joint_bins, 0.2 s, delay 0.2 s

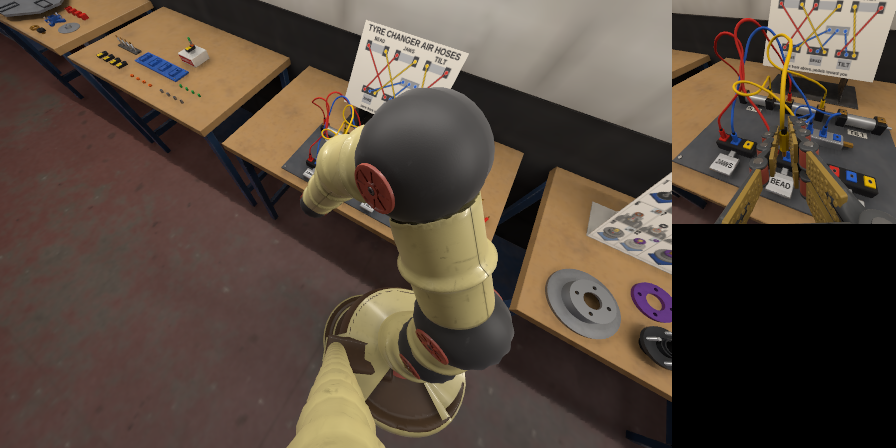R joints -47 15 17 124 66 -50 151, 565 290 214, 89 -8 -46, -6 -100 6, 12. Torso joints 246. Base. Camera 35 206 855, 41 7 -91, 18 -98 0

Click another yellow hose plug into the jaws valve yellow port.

124 154 128 100 139 110 130 0 128 128 128 128
